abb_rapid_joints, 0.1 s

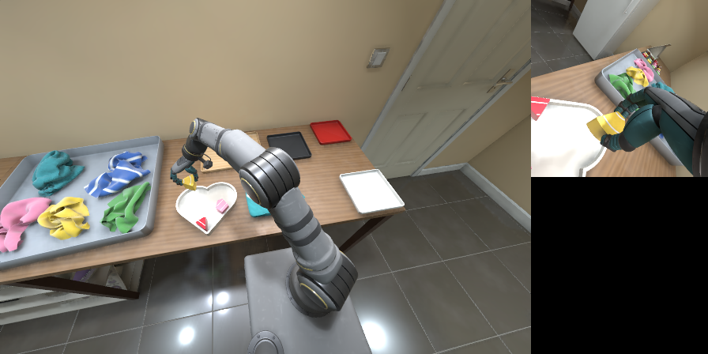R joints -37 35 -9 76 46 60 -86, 445 357 159, 0 0 -100, -12 99 0, 38, tips 13 13 105, 18 64 105, 4 64 105. Torso joints 561. Base. Head -10 52. Camera 14 147 676, 61 -11 -79, -17 -98 0
MoveAbsJ [-37.4,35.4,-8.7,75.9,45.7,60.3,-86.2], vmax, fine, tool0;
g_MoveTo 38.1;
Set_thumb [13.2,13.5,104.6];
Set_index [17.8,64.3,104.9];
Set_middle [3.7,64.0,104.8];
Set_torso [561.2];
Set_base [0.0,0.0,0.0];
Set_head [-10.1,51.9];

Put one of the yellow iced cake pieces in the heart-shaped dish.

MoveAbsJ [-31.5,39.5,-7.0,69.5,44.1,71.6,-97.4], vmax, fine, tool0;
g_MoveTo 23.1;
Set_thumb [12.8,19.8,103.4];
Set_index [17.6,60.3,104.4];
Set_middle [3.8,62.2,104.4];
Set_base [0.3,-0.2,0.0];
